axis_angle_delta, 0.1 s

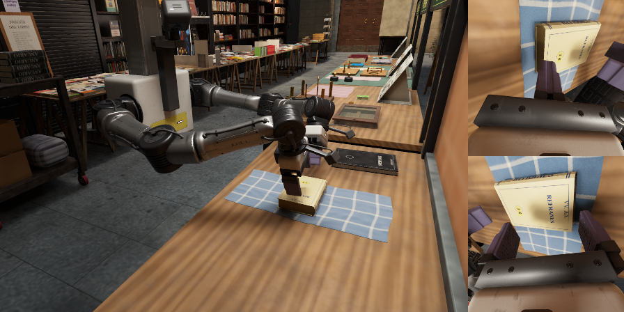R 709 -167 97, 7 35 -93, 11 -93 -34, 94. L 699 -8 77, 14 -56 -81, -4 -83 56, 0. Camera 949 -854 472, -50 77 -40, 85 53 -3

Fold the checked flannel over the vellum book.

right position: -1.0 -0.2 0.0; rotation: -0.24 -0.12 0.96 4.2; gripper: 8.8
left position: -1.0 -0.3 0.2; rotation: 0.47 -0.19 -0.86 4.1; gripper: 1.5
